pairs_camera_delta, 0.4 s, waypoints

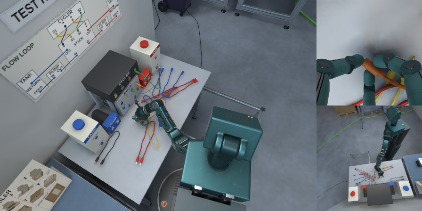R -124 108 1346, -21 50 84, 98 7 20, 17, tips 0 -19 152, 14 8 152, -14 8 151. Base. Camera 2055, -6 -50 -86

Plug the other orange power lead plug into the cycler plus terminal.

position x=+2 y=-1 z=+2 rotation rx=+2.9 ry=+7.6 rz=+23.6 grip=-15 thumb thumb_x=+0 thumb_y=+5 thumb_z=-2 index index_x=-8 index_y=-4 index_z=-4 middle middle_x=+7 middle_y=-3 middle_z=-3 | base forward=+0 left=+0 turn_left=+0.0
